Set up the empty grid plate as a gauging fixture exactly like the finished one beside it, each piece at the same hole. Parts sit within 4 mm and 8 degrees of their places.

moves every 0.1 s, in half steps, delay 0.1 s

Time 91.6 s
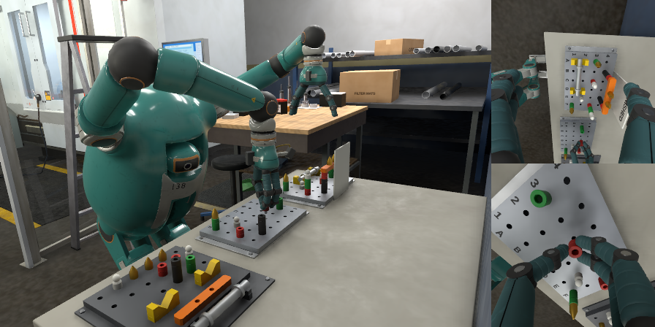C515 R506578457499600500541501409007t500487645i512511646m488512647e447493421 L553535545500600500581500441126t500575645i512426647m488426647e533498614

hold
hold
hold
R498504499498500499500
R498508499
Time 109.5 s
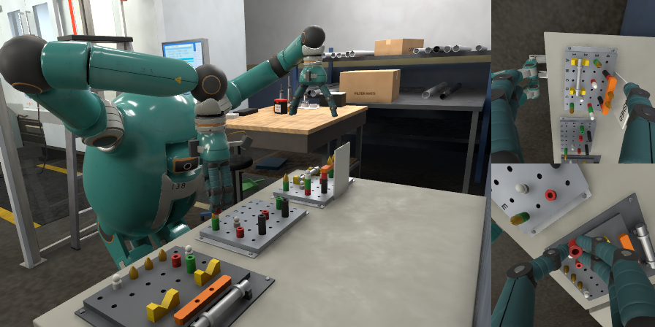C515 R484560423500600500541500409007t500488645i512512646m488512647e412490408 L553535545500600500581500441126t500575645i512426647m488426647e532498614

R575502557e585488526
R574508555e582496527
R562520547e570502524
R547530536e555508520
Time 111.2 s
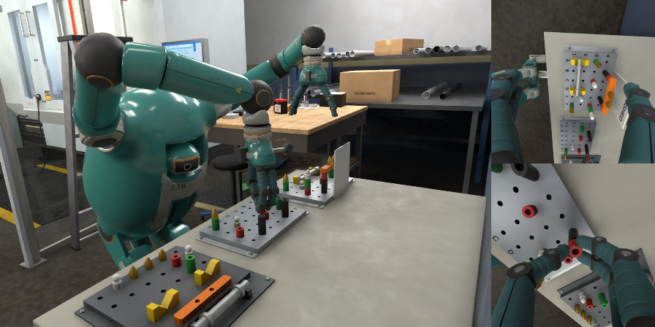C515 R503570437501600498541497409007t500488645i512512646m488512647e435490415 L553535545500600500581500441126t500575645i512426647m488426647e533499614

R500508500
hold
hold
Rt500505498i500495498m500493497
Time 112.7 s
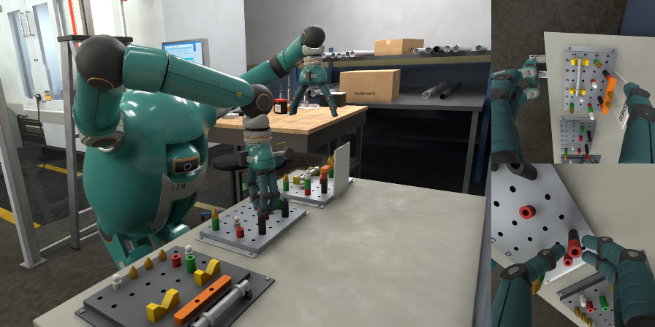C515 R503572437501600498541497409021t500481645i512519646m488519647e436491414 L553535545500600500581500441126t500575645i512426647m488426647e533499614

R498484499
R494468493
R477462477
R458466457e446488483
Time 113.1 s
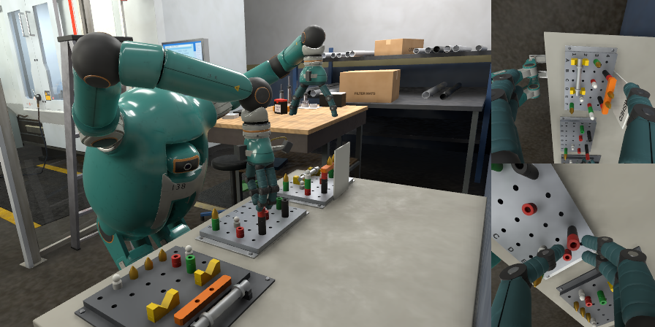C515 R502567436501600497541497409021t500480645i512519646m488519647e434490414 L553535545500600500581500441126t500575645i512426647m488426647e533499614

R445476445e434494477
R441488441502500501500e430502476
R440500439
R440504439501500503500
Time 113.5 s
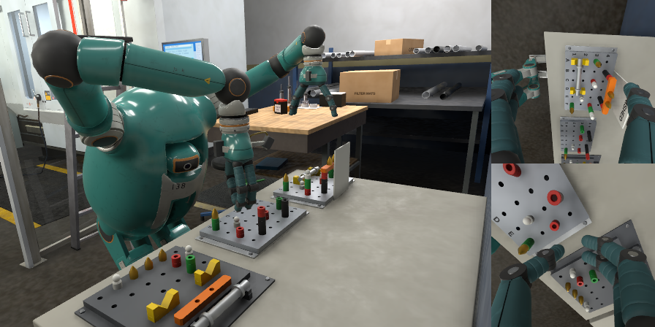C515 R490563424501600498541498409021t500480645i512519646m488519647e420489410 L553535545500600500581500441126t500575645i512426647m488426647e533498614

R439510440
R439516440
R441526441502500501500
R445534445
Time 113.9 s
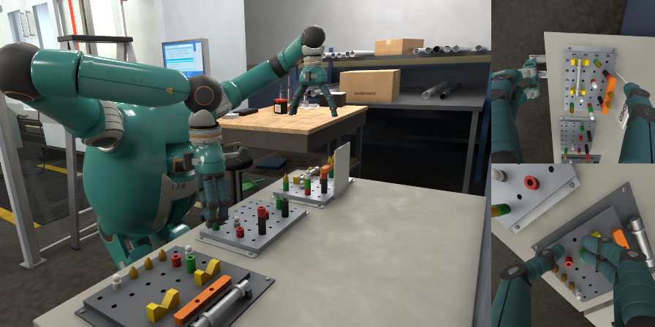C515 R476566411501600499541499409021t500480645i512519646m488519647e405494405 L553535545500600500581500441126t500575645i512426647m488426647e533498614

R457542455e463518495
R470548469
R485538485
R493524495
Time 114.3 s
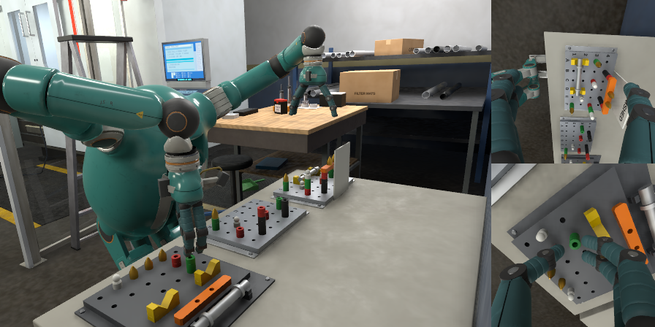C515 R468575402500600500541500409021t500480645i512519646m488519647e395498403 L553535545500600500581500441126t500575645i512426647m488426647e533499614

R498512499
R500504500
R502500501502500501500
hold
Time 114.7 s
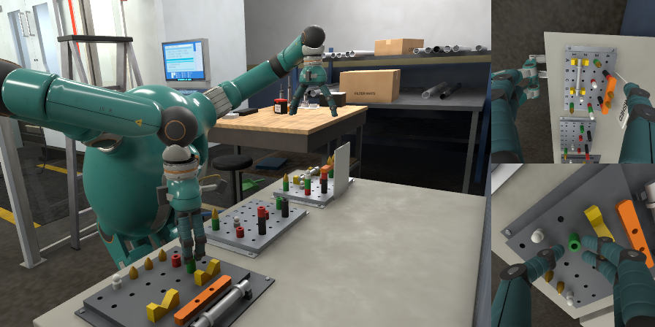C515 R467577402501600500541500409021t500480645i512519646m488519647e395500403 L553535545500600500581500441126t500575645i512426647m488426647e533499614

R500500500
hold
R500508500
R500516500
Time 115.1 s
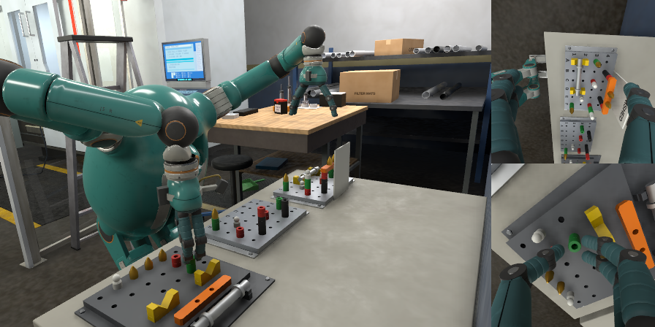C515 R467577402500600500541500409021t500480645i512519646m488519647e395500403 L553535545500600500581500441126t500575645i512426647m488426647e533499614

R500514500
R500510500
R500506500
R500506500
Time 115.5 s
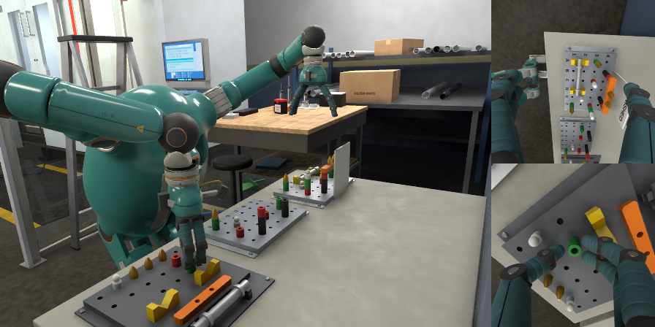C515 R467580402500600500541500409021t500480645i512519646m488519647e396500403 L553535545500600500581500441126t500575645i512426647m488426647e533499614

hold
hold
Rt500504500i500496500m500495500
Rt500505500m500494500
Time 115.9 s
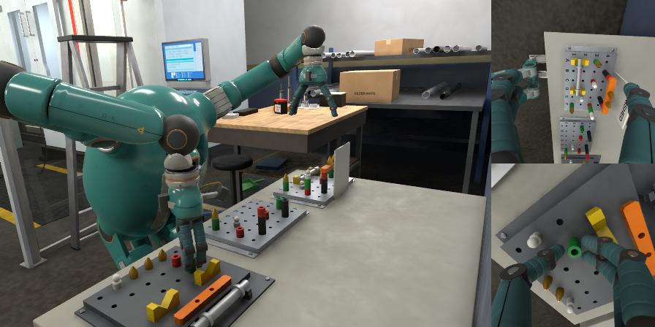C515 R467581402500600500541500409021t500480645i512519646m488519647e396500403 L553535545500600500581500441126t500575645i512426647m488426647e533499614

Rt500505500i500495500m500494499
Rt500505500i500495500m500494499
Rt500505500i500495500m500494500
Rt500499500i500498500m500499500
Rt500503498i500498499m500498499
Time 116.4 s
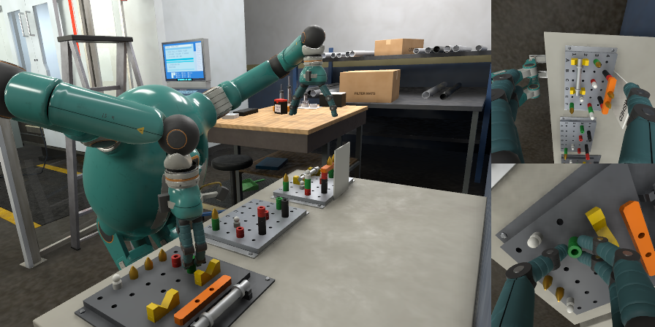C515 R467581402500600500541500409010t500486646i512513647m488512647e396500403 L553535545500600500581500441126t500575645i512426647m488426647e533499614

Rt500507497i500496498m500496497
Rt500510496i500495497m500494497
hold
Ri500494498m500493498
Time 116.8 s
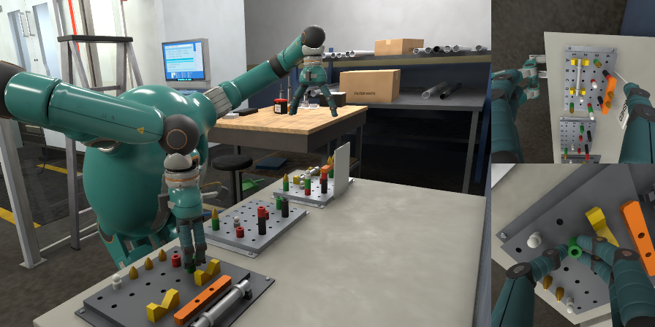C515 R467581402500600500541500409008t500487645i512513646m488512646e396500403 L553535545500600500581500441126t500575645i512426647m488426647e533499614

hold
hold
R500484500
R503464503
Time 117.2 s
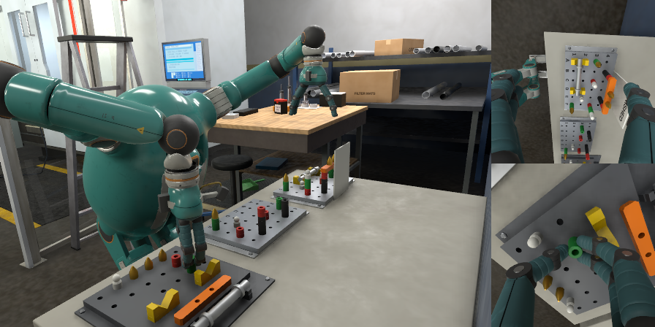C515 R467581402500600500541500409008t500487645i512512646m488512647e396500403 L553535545500600500581500441126t500575645i512426647m488426647e533499614

R511448516
R521442531
R535450550e533470510
R544462563e547468512
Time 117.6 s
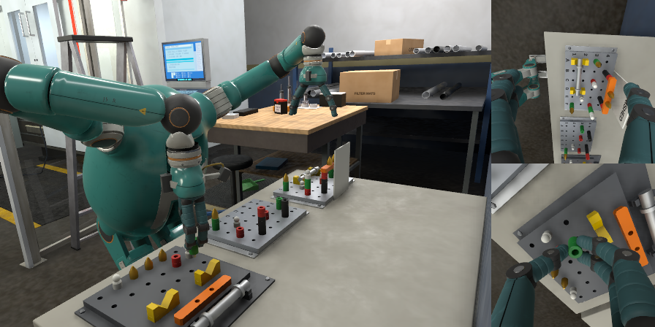C515 R471569407501600500541500409008t500487645i512512646m488512647e399496404 L553535545500600500581500441126t500575645i512426647m488426647e533498614

R550476570e557470514
R551486573500498500500
R551494573
R549506572500500500500
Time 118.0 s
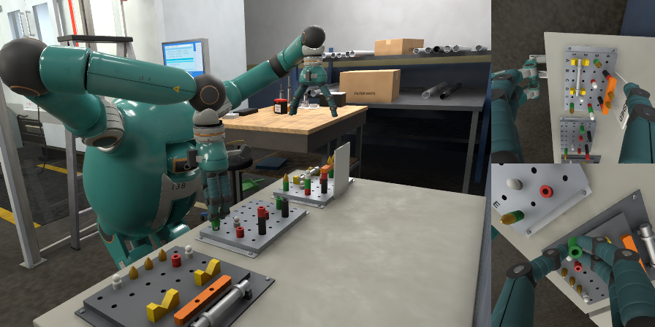C515 R480565420500600500541500409008t500487645i512512646m488512647e409491407 L553535545500600500581500441126t500575645i512426647m488426647e533498614

R542522562
R533530549
R518530528
R505522509e512502503
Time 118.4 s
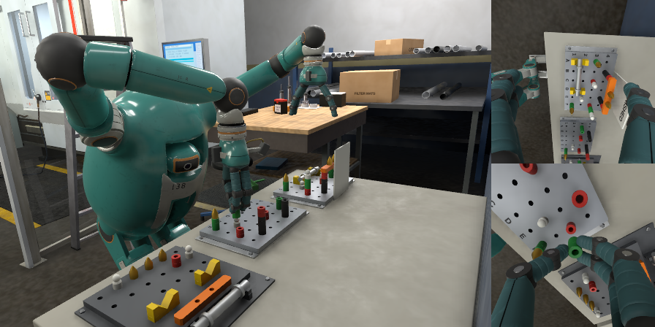C515 R490569435499600500541500409008t500487645i512512646m488512647e424491410 L553535545500600500581500441126t500575645i512426647m488426647e533498614

R500512500
hold
hold
hold
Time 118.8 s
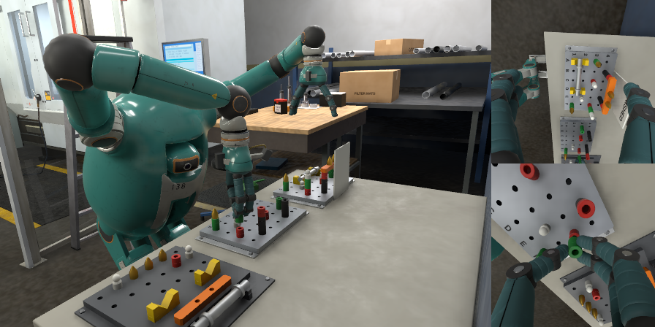C515 R490571435500600500541500409008t500487645i512512646m488512647e424491410 L553535545500600500581500441126t500575645i512426647m488426647e533499614

R498504499496500498500
R498508499495500498500
R500510500
R500510500
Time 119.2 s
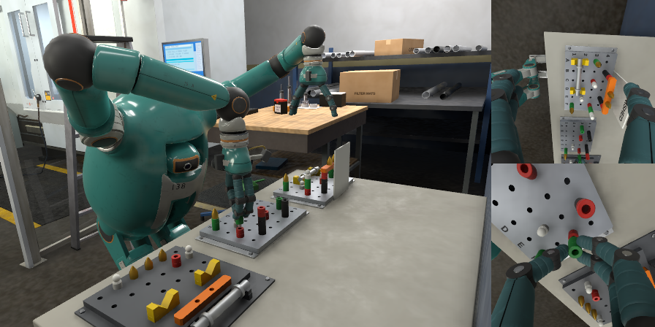C515 R490572435501600498541497409008t500487645i512512646m488512647e424490410 L553535545500600500581500441126t500575645i512426647m488426647e533499614

R501510498
R500510500
R500510500
R500510500
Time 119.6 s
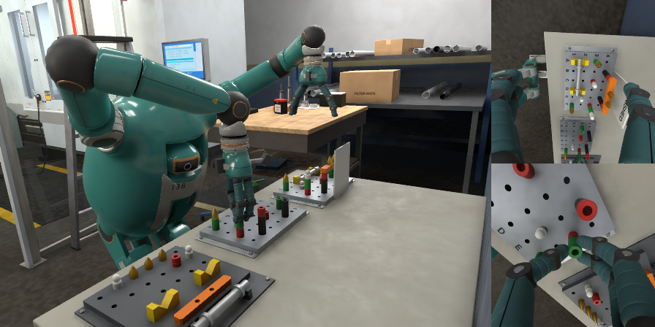C515 R490575435501600498541498409008t500487645i512512646m488512647e425491410 L553535545500600500581500441126t500575645i512426647m488426647e533499614

hold
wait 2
Rt500504499i500497499m500496499
Rt500499500i500499500m500499500
Rt500499500i500502500m500502500
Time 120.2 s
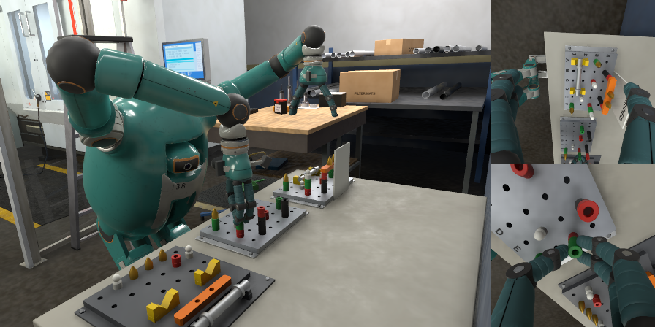C515 R490576435501600498541497409008t500487645i512512646m488512647e425492410 L553535545500600500581500441126t500575645i512426647m488426647e533499614

Rt500498500i500503500m500503500
Rt500497500i500504500m500504500
Rt500495500i500505500m500506500
Ri500503500m500504500
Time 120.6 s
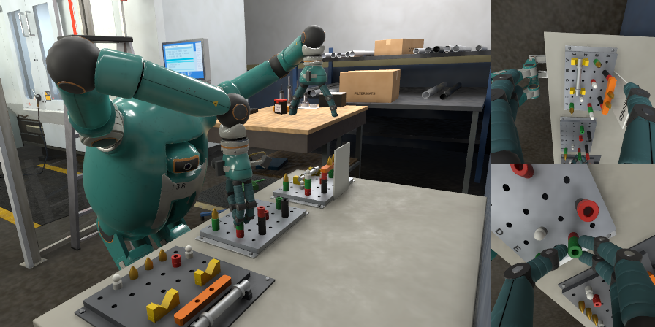C515 R490576435501600498541497409013t500484645i512515646m488514647e425492410 L553535545500600500581500441126t500575645i512426647m488426647e533499614

hold
hold
hold
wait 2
R498484499
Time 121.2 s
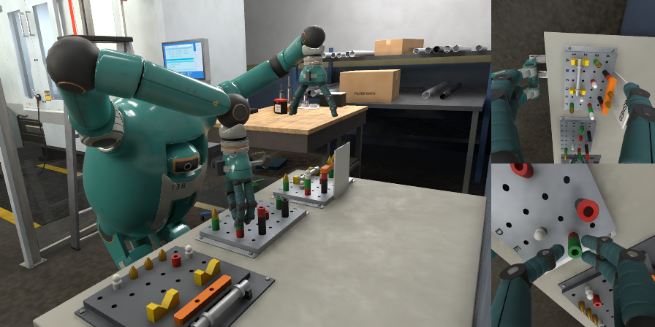C515 R490576435501600498541497409021t500480645i512518646m488518647e425492410 L553535545500600500581500441126t500575645i512426647m488426647e533499614

R494468493
R476464476
R454468460
R441478450502500501500e424502484
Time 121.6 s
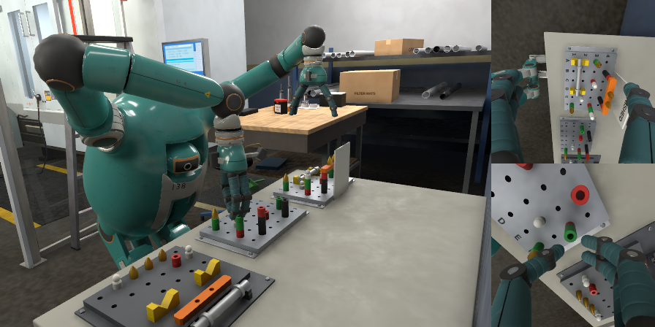C515 R487570431501600497541497409021t500480645i512518646m488518647e421491409 L553535545500600500581500441126t500575645i512426647m488426647e533499614

R437492444e423508486
R435504443
R437510444501500503500
R439520445
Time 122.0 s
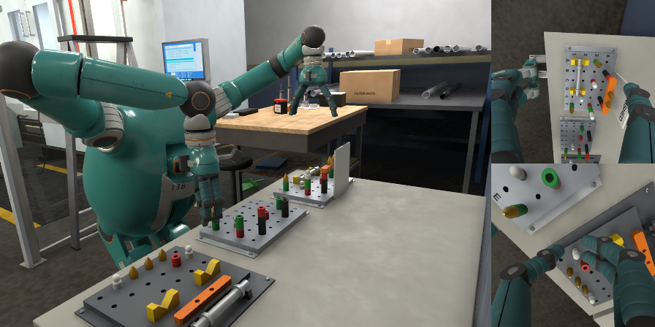C515 R473568419501600498541498409021t500480645i512518647m488518647e403493406 L553535545500600500581500441126t500575645i512426647m488426647e533499614

R442528448
R451538457
R464544469502500501500
R481538483
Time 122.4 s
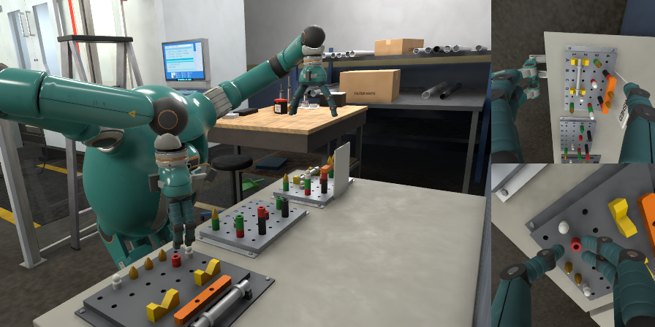C515 R461575409500600499541499409021t500480645i512518647m488518647e389500404 L553535545500600500581500441126t500575645i512426647m488426647e533499614

R493524495
R500512500
hold
R500500500
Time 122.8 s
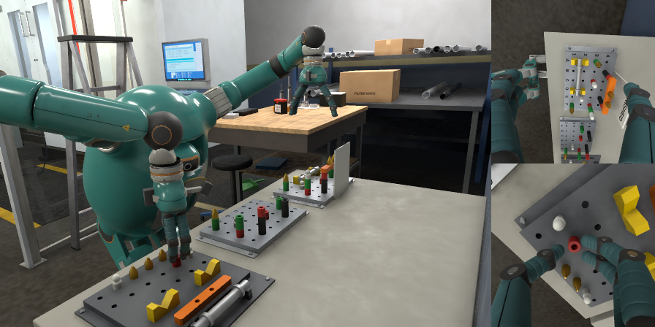C515 R459580408500600500541500409021t500480645i512518646m488518647e388502403 L553535545500600500581500441126t500575645i512426647m488426647e533499614

hold
R500500500
R500508500e502494501
R499516502
R501512503
R500508500
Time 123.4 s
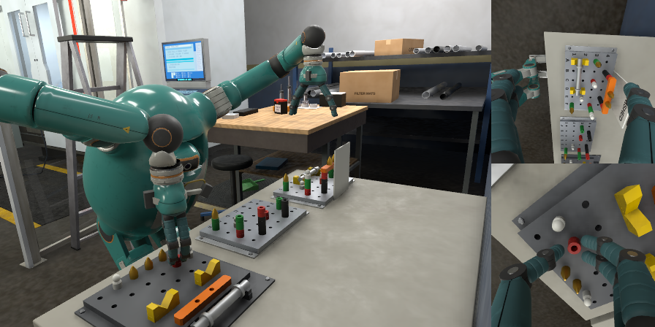C515 R459581408500600500541500409021t500480645i512518647m488518647e388501403 L553535545500600500581500441126t500575645i512426647m488426647e533498614

R500504500
hold
R500502500
Rt500504500i500496500m500495500
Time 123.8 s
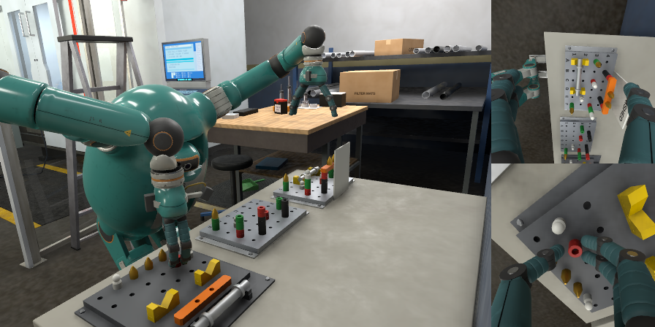C515 R459583408500600500541500409021t500480645i512518647m488518647e389501403 L553535545500600500581500441126t500575645i512426647m488426647e533498614

Rt500505500i500495500m500494500
Rt500505500m500494500
Rt500505500i500495500m500494500
Rt500505500i500495500m500494499
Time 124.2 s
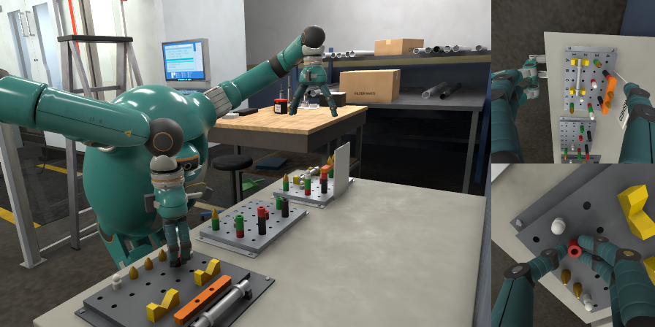C515 R459583408500600500541500409011t500485646i512514647m488513647e389501403 L553535545500600500581500441126t500575645i512426647m488426647e533498614

Rt500499500i500495500m500499499
Rt500503498i500498499m500496498
Rt500507497i500497498m500494498
Rt500509497i500496498m500494498
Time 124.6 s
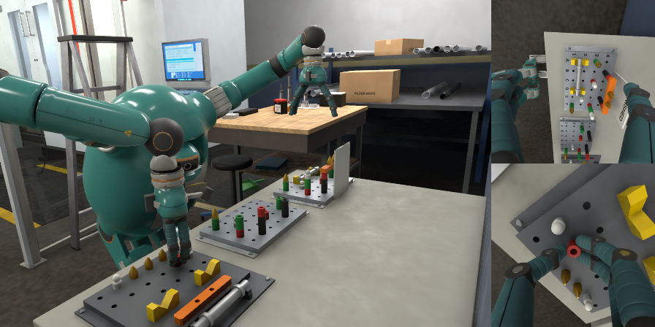C515 R459583408500600500541500409009t500485646i512512647m488512647e389501403 L553535545500600500581500441126t500575645i512426647m488426647e533498614

Ri500496498
Rt500508497i500495498m500493497
hold
hold
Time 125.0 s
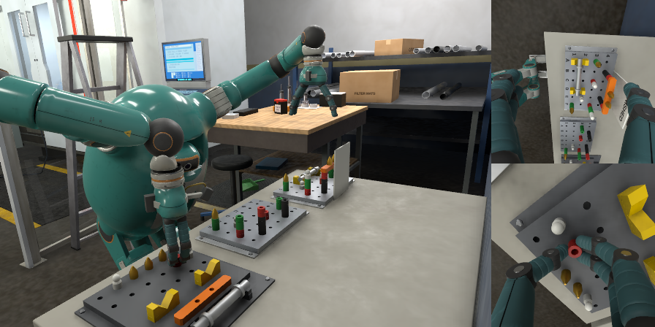C515 R459583408500600500541500409008t500487645i512512646m488511647e389501403 L553535545500600500581500441126t500575645i512426647m488426647e533498614

R500484500
R502464501
R512448512500498500500t500508497i500494498
R528440525500496500500
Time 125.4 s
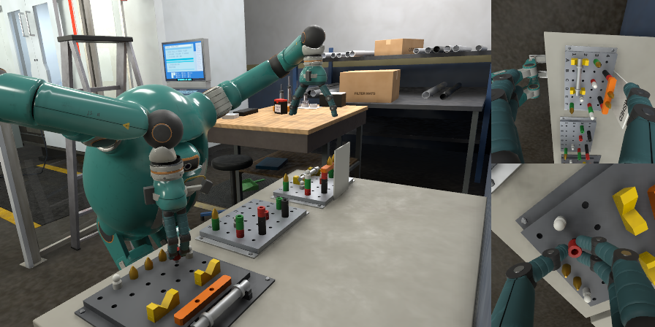C515 R460576409500600500542500409008t500487645i512512646m488511647e388500404 L553535545500600500581500441126t500575645i512426647m488426647e533498614

R550442541500496500500
R564452554500496500500e569460511
R572462564500496500500
R575470568500496500500
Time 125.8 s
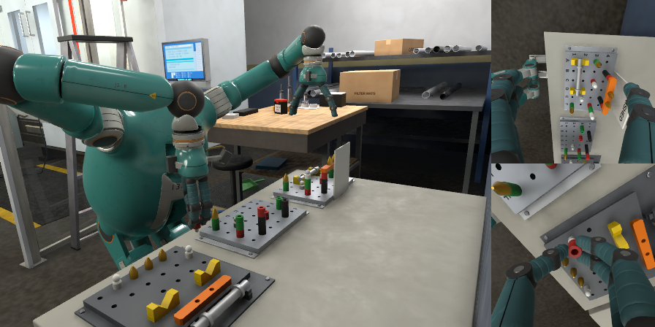C515 R473565420500600500545500411007t500487645i512511646m488511647e402492406 L553535545500600500581500441126t500575645i512426647m488426647e533499614

R576476566500496500500
R576482566500494500500
R577486569e588474534
R577490569501496498500
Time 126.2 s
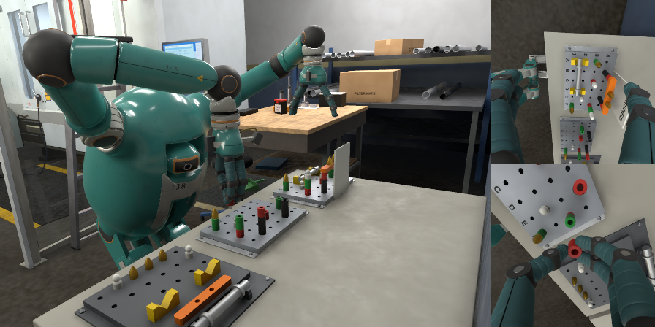C515 R488561433499600499548500412007t500487645i512511646m488511647e417488409 L553535545500600500581500441126t500575645i512426647m488426647e533499614

R577494569501494498500
R577500569
R577506569500496500500e585500550
R574512565500494500500e580504552
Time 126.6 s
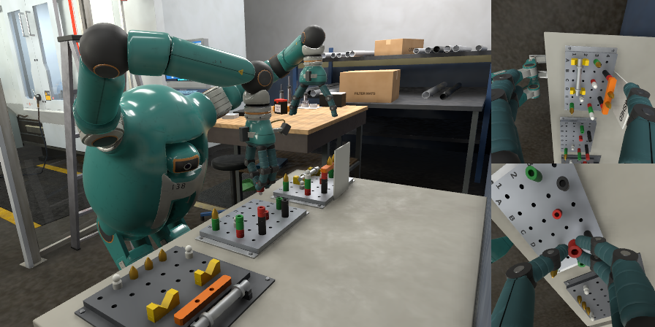C515 R505560448499600500550500414007t500487645i512511646m488511647e436486418 L553535545500600500581500441126t500575645i512426647m488426647e533498614

R563520556e566512544
R547526542501498498500
R525528522501498498500
R510520507
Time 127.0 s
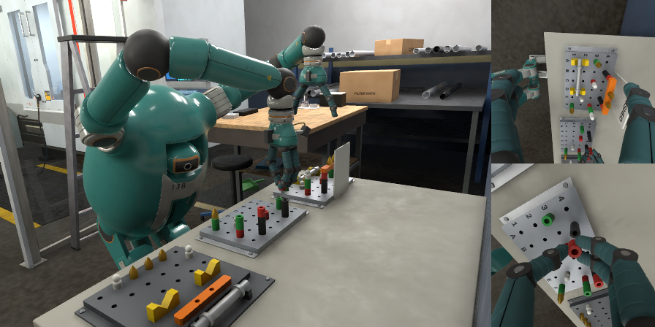C515 R518565459499600500553500415007t500487645i512511646m488511647e452488428 L553536545500600500581500441126t500575645i512426647m488426647e533499614

R501512498
R498504499
hold
hold
R501504498
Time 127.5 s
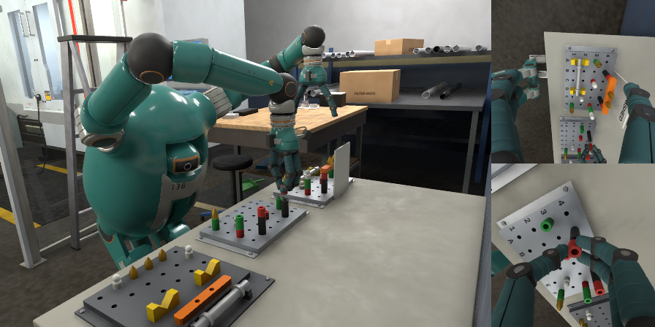C515 R518567459500600500553500415007t500487645i512511646m488511647e453490428 L553535545500600500581500441126t500575645i512426647m488426647e533499614

R503508497
R503510497
R501510498
R500510500
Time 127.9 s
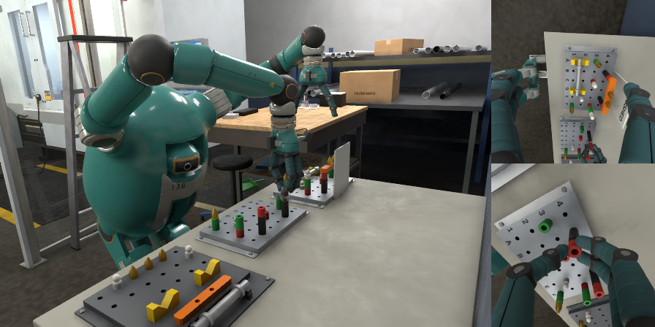C515 R519568459500600500553500415007t500487645i512511646m488511647e454491428 L553535545500600500581500441126t500575645i512426647m488426647e533499614

R500510500
R500510500
R500510500
hold
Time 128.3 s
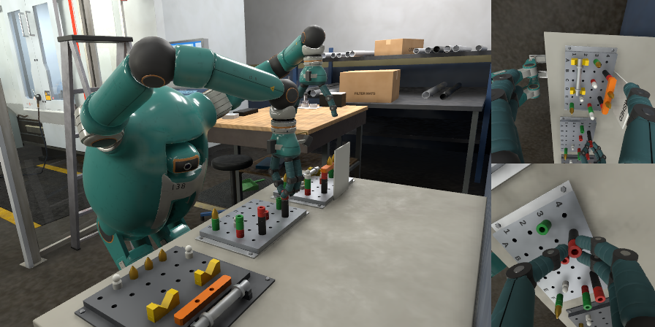C515 R519571459500600500553500415007t500487645i512511646m488511647e454492428 L553535545500600500581500441126t500575645i512426647m488426647e533499614

hold
hold
Rt500504498i500498499m500496499
Rt500500499i500499500m500499500
Rt500498500i500502500m500502500
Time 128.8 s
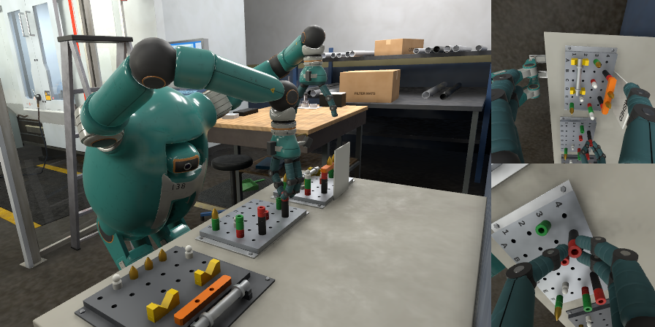C515 R519571459500600500553500415008t500487645i512511646m488511647e454492428 L553535545500600500581500441126t500575645i512426647m488426647e533499614

Rt500498500i500503500m500503500
Rt500497500i500504500m500504500
Rt500494500i500507500m500507500
Rt500496500i500505500
